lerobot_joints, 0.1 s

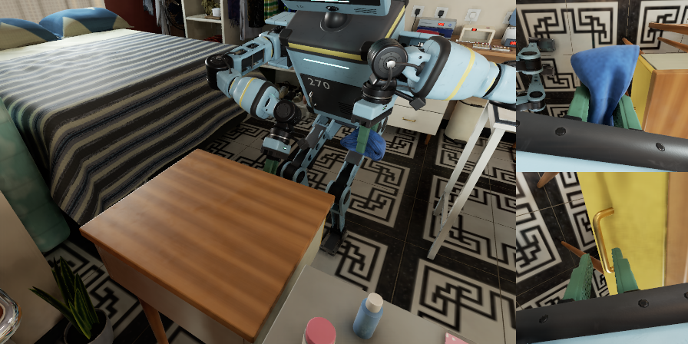R joints 118 9 -100 99 -135 78 -1, 556 48 87, 56 10 -82, 81 14 57, 26. L joints 137 59 -86 118 101 -99 -36, 460 278 253, 0 0 -100, 100 -9 0, 26. Torso joints 255. Base. Camera 1115 478 620, -63 -52 -58, -64 77 1
{"right_j1.pos": 117.9, "right_j2.pos": 8.9, "right_j3.pos": -99.9, "right_j4.pos": 99.1, "right_j5.pos": -135.3, "right_j6.pos": 77.5, "right_j7.pos": -1.0, "right_grip.pos": 24, "left_j1.pos": 136.8, "left_j2.pos": 59.5, "left_j3.pos": -85.7, "left_j4.pos": 117.7, "left_j5.pos": 101.0, "left_j6.pos": -99.2, "left_j7.pos": -35.5, "left_grip.pos": 23, "t1.pos": 255.0, "forward.pos": 0.0, "left.pos": 0.0, "turn_left.pos": 0.0}

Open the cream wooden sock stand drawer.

{"right_j1.pos": 117.7, "right_j2.pos": 8.6, "right_j3.pos": -100.1, "right_j4.pos": 98.5, "right_j5.pos": -135.8, "right_j6.pos": 77.2, "right_j7.pos": -1.0, "right_grip.pos": 24, "left_j1.pos": 136.8, "left_j2.pos": 59.5, "left_j3.pos": -85.7, "left_j4.pos": 117.7, "left_j5.pos": 101.1, "left_j6.pos": -99.2, "left_j7.pos": -35.5, "left_grip.pos": 23, "t1.pos": 255.0, "forward.pos": 0.0, "left.pos": 0.0, "turn_left.pos": 0.0}
